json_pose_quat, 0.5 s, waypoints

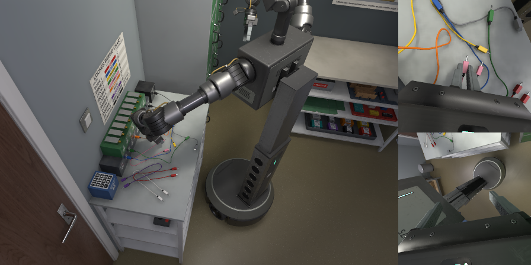R 317 -140 480, -34 43 -83, 59 -59 -55, 110. L 332 495 52, -5 -42 -91, -99 11 0, 11. Base. Camera -506 1051 1348, 44 -46 -77, -68 -73 5
{"right": {"position": [0.317, -0.140, 0.480], "rotation": [0.278, -0.888, -0.357, 0.082], "gripper": 0.110}, "left": {"position": [0.332, 0.495, 0.052], "rotation": [0.161, 0.652, -0.728, 0.142], "gripper": 0.011}, "base": [0.000, 0.000, 0.000]}

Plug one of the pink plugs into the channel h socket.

{"left": {"position": [0.351, 0.406, 0.084], "rotation": [0.096, 0.872, -0.439, 0.193], "gripper": 0.000}}
